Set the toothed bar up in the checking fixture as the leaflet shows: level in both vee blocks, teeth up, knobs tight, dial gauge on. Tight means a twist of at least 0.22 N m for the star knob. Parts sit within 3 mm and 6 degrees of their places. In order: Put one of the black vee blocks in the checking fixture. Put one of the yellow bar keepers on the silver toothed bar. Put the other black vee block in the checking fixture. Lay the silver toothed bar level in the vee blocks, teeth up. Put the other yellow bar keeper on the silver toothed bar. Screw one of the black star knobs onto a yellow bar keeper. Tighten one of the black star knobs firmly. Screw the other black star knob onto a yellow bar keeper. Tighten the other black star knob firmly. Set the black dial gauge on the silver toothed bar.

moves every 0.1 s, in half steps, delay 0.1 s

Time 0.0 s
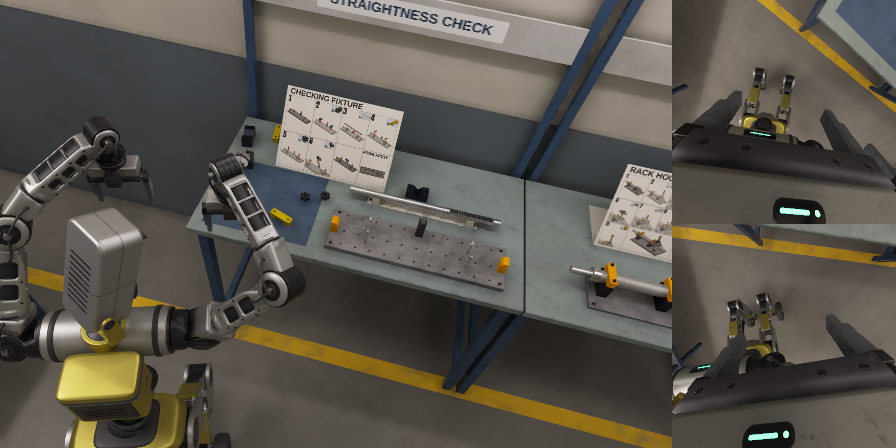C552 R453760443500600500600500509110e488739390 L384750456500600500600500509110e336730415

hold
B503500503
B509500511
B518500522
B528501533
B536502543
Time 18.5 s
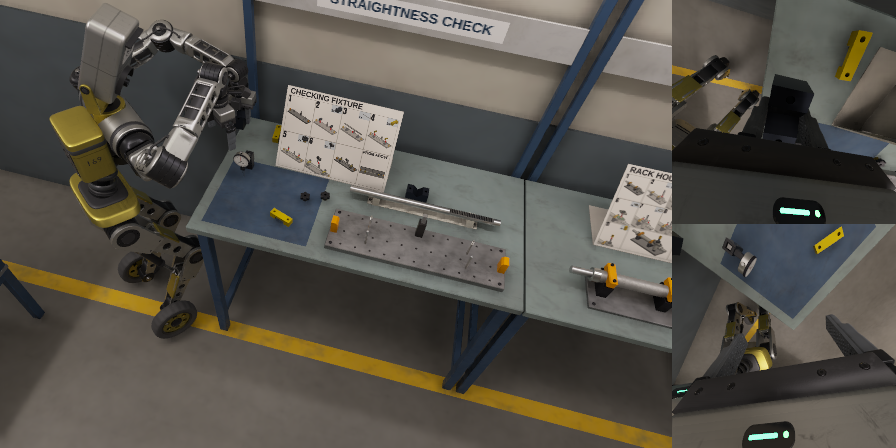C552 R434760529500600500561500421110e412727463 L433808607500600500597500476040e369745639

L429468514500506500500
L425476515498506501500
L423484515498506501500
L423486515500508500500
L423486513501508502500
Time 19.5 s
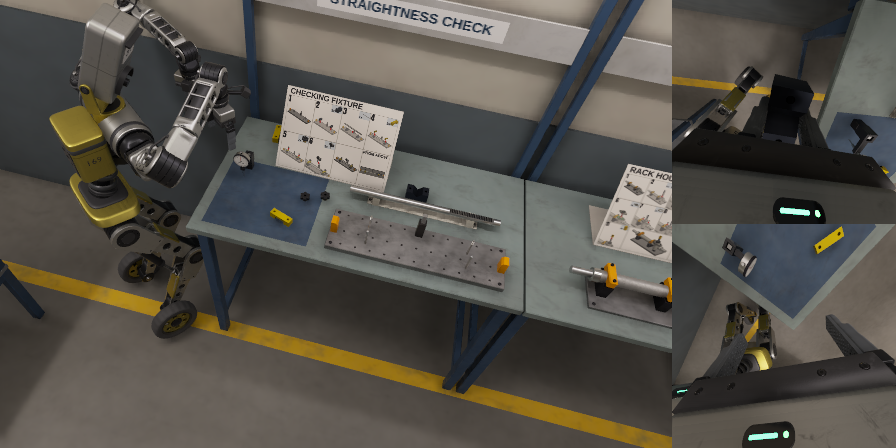C552 R434760529500600500561500421110e412727463 L393801615501600500593500464040e340737660

L429488514501506502500e436502524
L435490512501506502500e441506518
L450490509e452504513
L466492506500502500500e467504508
L484494503500502500500e482502503
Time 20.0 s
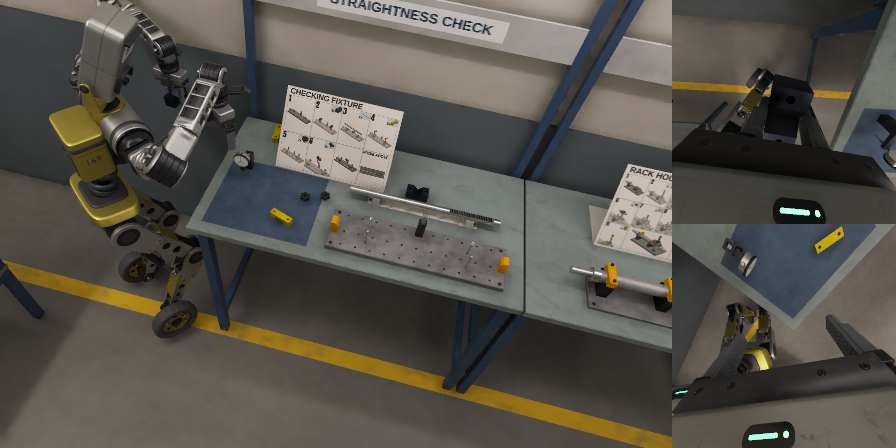C552 R434760529500600500561500421110e412726463 L376799618500600500592500460040e323737666

Le494498500
hold
L500494500
hold
R500502500
R500504500503500503500
R498508501506500506500
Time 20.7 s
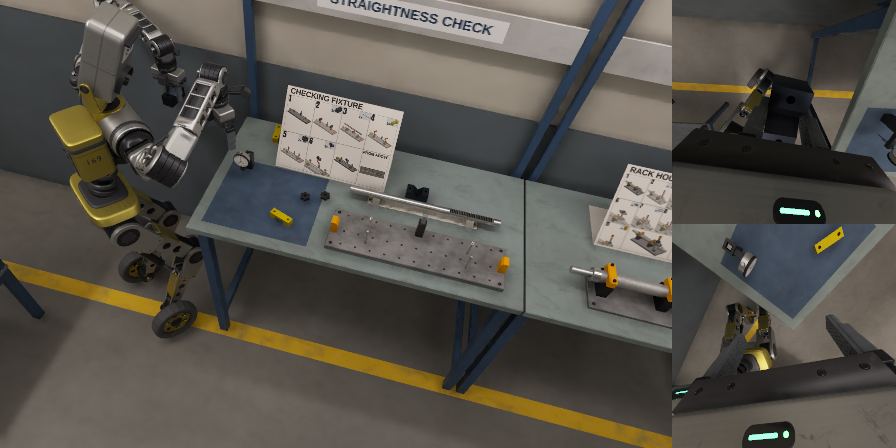C552 R434760529500600500561500421110e413727463 L375799619500600500591500459040e321738667

R496512501509498510500
R495516504512498511500
R494518506515498514500e508526485
R490520509518498517500e510532484
R488522510521496521500e516542483
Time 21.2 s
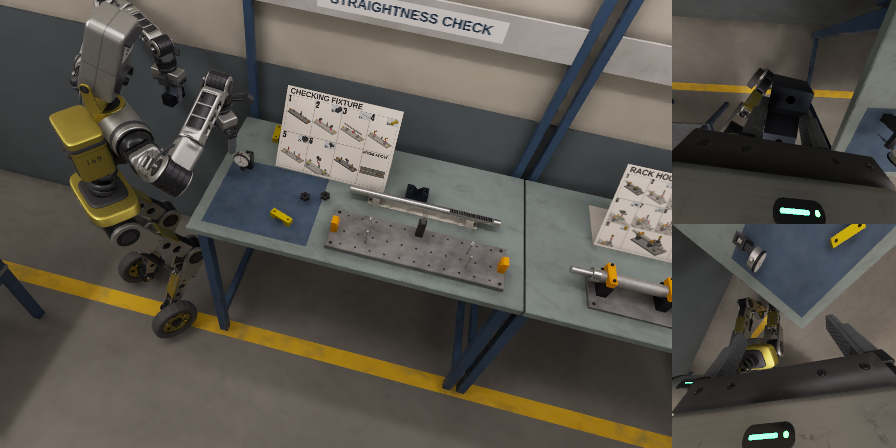C552 R433763530490599510561514422110e415732460 L375799619500600500591500459040e321738667

R487524512522494525500e520548483
R483524518525494528500e522556485
R478524524528494529500e523562487
R475522527530492530500e524568488
R472518532533490534500e527576494
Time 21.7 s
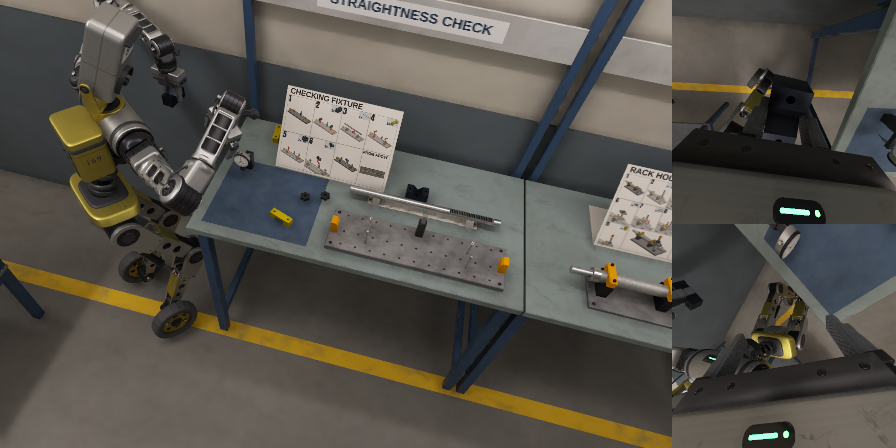C552 R428770535464587533557549434110e421750455 L375799619500600500591500459040e321738667

R467514535534490536500e530584501
R464508538533488538500e530584508
R462502541533486540500e527584513
R473500540529492539500e530588524
R499506538514502531500e528582531
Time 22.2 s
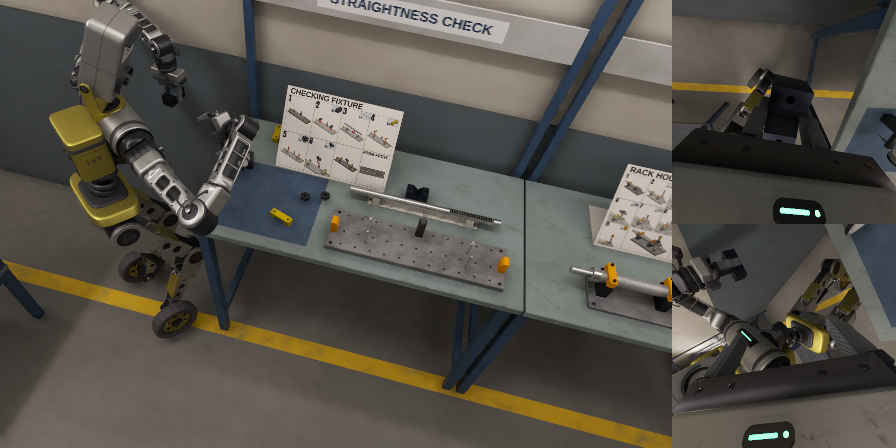C552 R419773545435558550541581459110e428769456 L375799619500600500591500459040e321737667

R520514538498508521500e531562541
R526520542488508516500e533548544
R523522547483506514500e538538555
R517522555481504512500e540524561
R509522562480504508500e539514565
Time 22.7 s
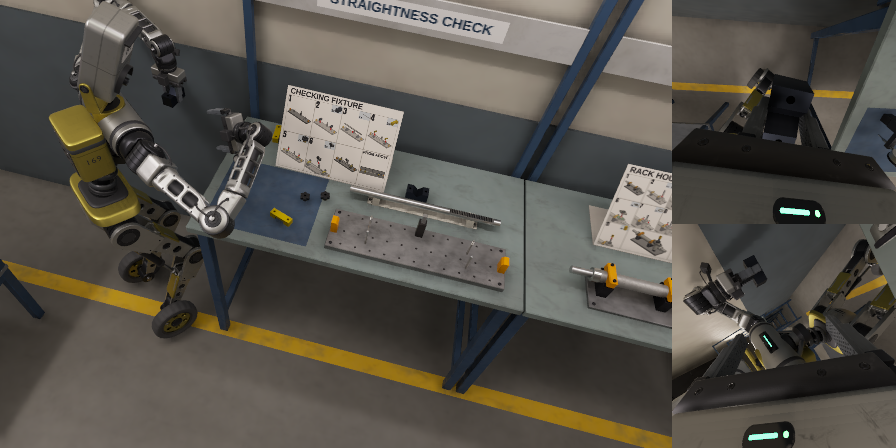C552 R424778558426543552519587454110e440787472 L375799619500600500591500459040e321738667

R503520564476502503500e537510572
R498520568473500500500e537498581
R492522569469502495500e535482579
R488522569467502489500e532468576
R487522565468502485500e527460580
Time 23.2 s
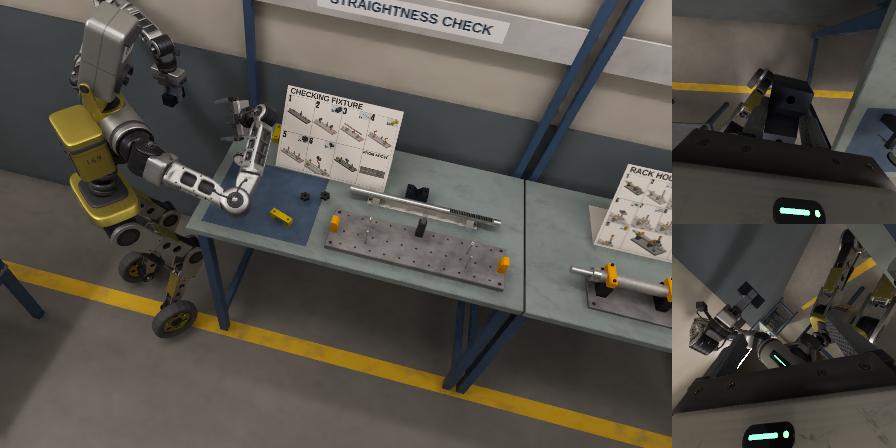C552 R423784577426555539518572433110e450784495 L375799619500600500591500459040e321738667

R489522560469506480500e520454578
R492520557467508475500e514446571
R495520552468510470500e509436570
R502520546471512467500e501430563
R508516539472514465500e494428556
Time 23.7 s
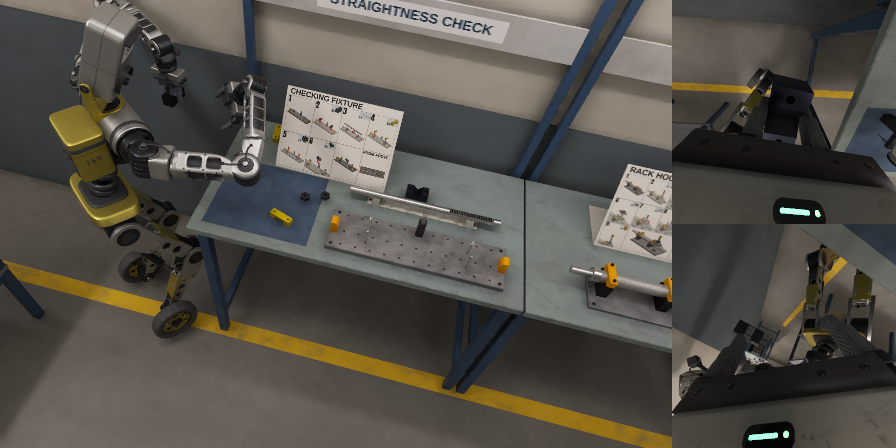C552 R421790593444580521526542413110e453768515 L375799619500600500591500459040e321738667

R515512535474516462500e489432558
R522510529477518461500e484434549
R528506523482520462500e479434542
R531498520486520460500e476434537
R534492517488518462500e474440531
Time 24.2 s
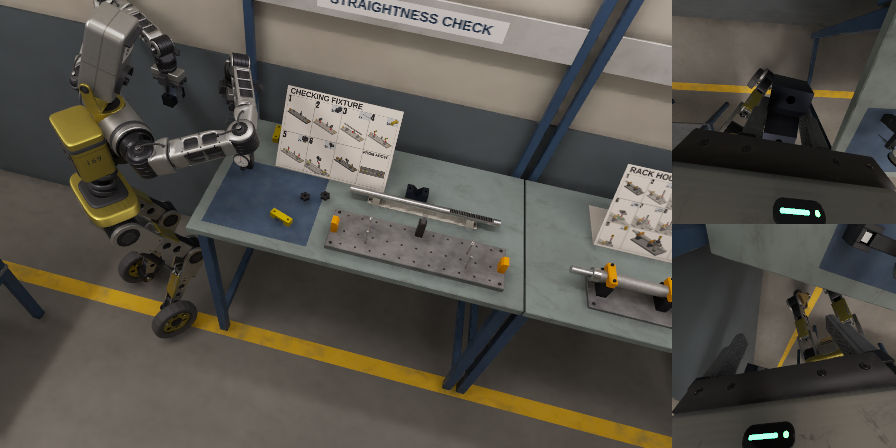C552 R427793601479597507519511403110e449750528 L375799619500600500591500459040e321738667

R536490514489518464500e473446527
R536486510492518467500e474450523
R533484506494516468500e474456517
R531482505496514472500e475464514
R526482502497512478500e479470513
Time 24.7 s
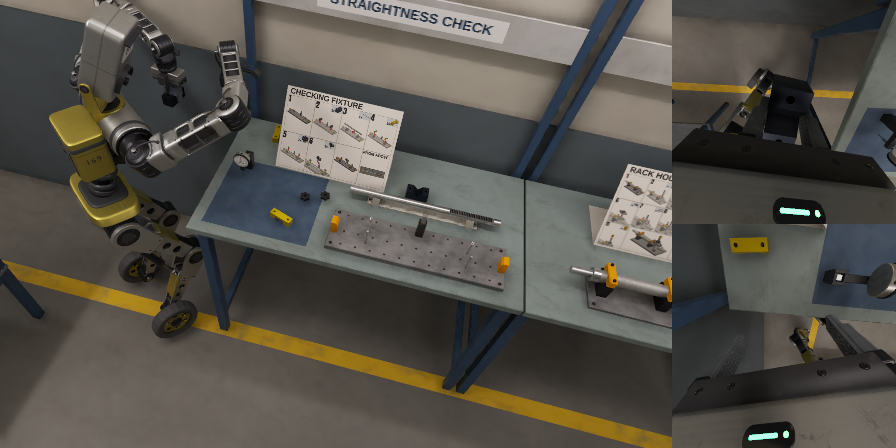C552 R437789604512599499504499400110e441737534 L375799619500600500591500459040e321738667

R521484502499510482500e483474507
R517488501498508486500e487482506
R513492500499506490500e491488505
hold
R500498500
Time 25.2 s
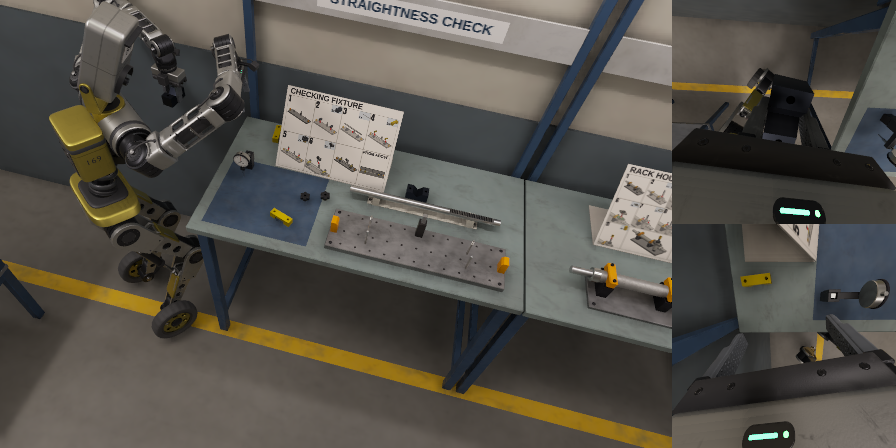C552 R442786605525597496496497400110e438732536 L375799619500600500591500459040e321738667

hold
hold
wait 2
R505508503499500498500
R513518509501502497500
R522530516501504497500
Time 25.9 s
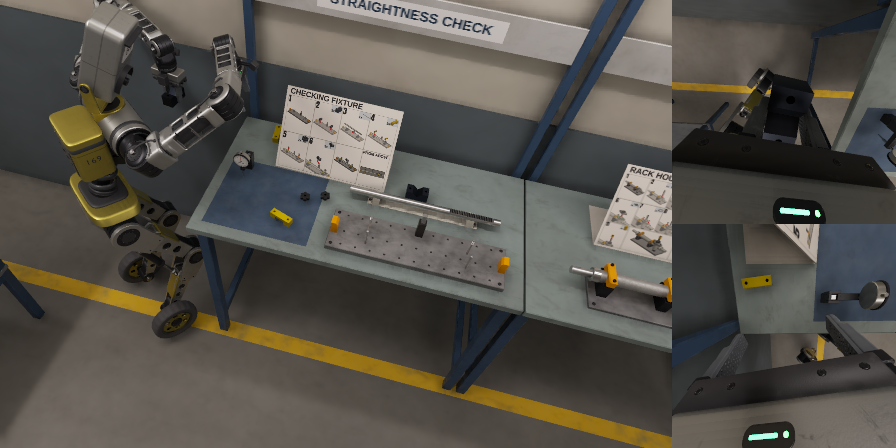C552 R442786605526597496496497400110e438733536 L375799619500600500591500459040e321738667

R527540521501506496500
R531544526501506496500
R534546527503504495500
R535548527502504493500
R534550529503506495500
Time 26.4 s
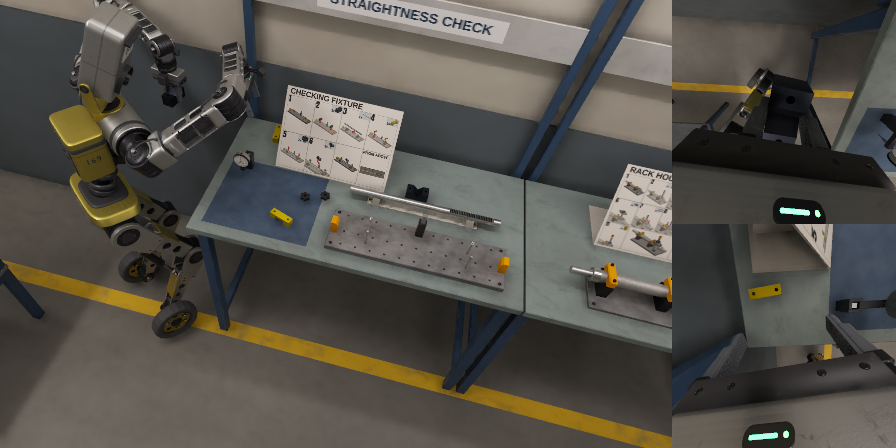C552 R451799612530595495491498400110e439740544 L375799619500600500591500459040e321738667

R535550527503506495500
R535550525503504495500
R533552519501504496500
R529552512501504496500
R525552507
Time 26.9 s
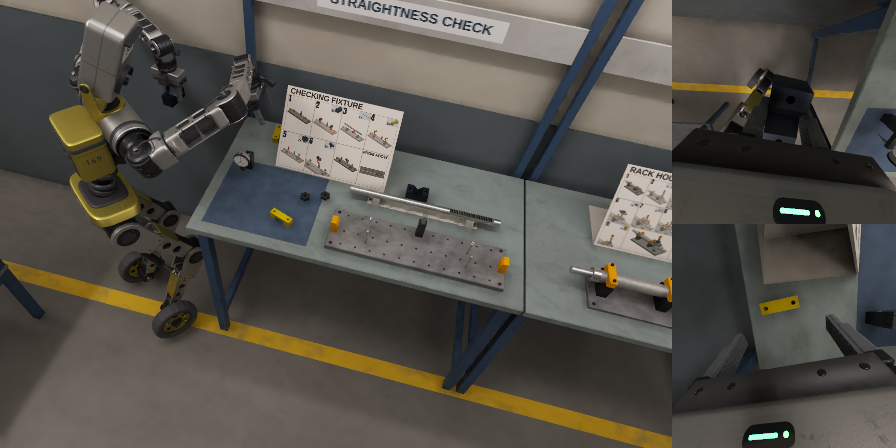C552 R461813619533594495485499401110e439750551 L375799619500600500591500459040e321738667

R521550502
R515540500
R508526500
R506512498
hold
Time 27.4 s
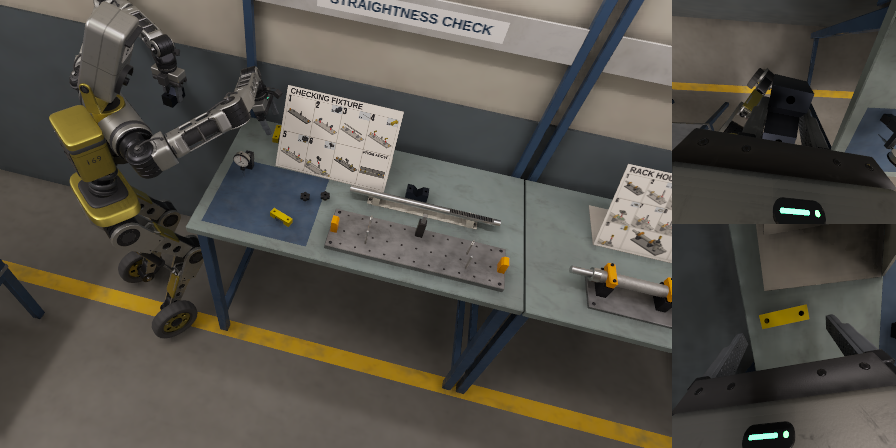C552 R465824619534594495485500401110e440755552 L375799619500600500591500459040e321738667

hold
hold
hold
R502504499500500500490
R504512499
R506520498
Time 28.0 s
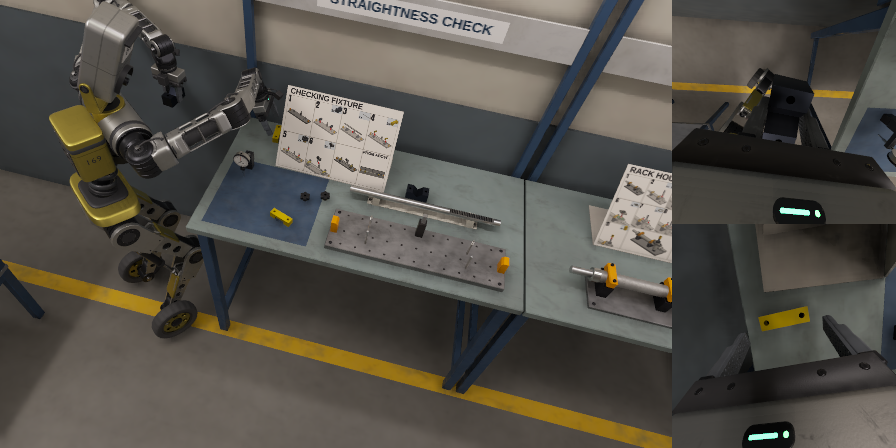C552 R466825619534594495485500401100e440756552 L375799619500600500591500459040e321738667

R508524500
R510528499
R511530496
R511528496
R511526496
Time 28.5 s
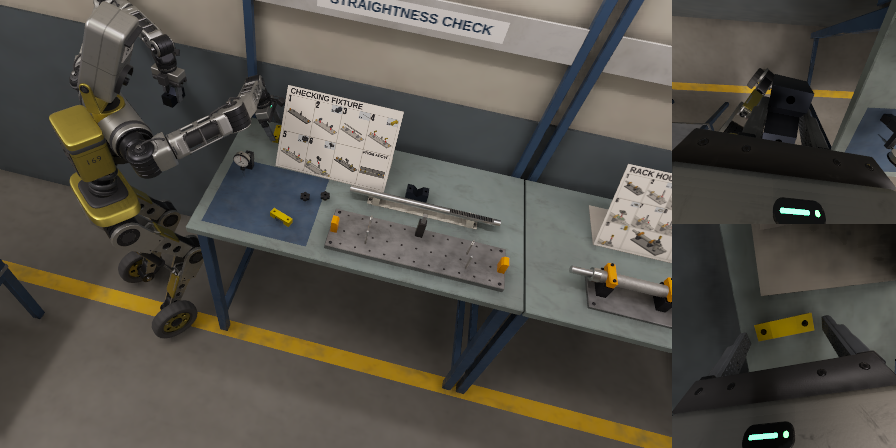C552 R469833618534594495485500401100e441761553 L375799619500600500591500459040e321738667

R508520498
R506514498
hold
hold
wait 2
R500500500500500500460
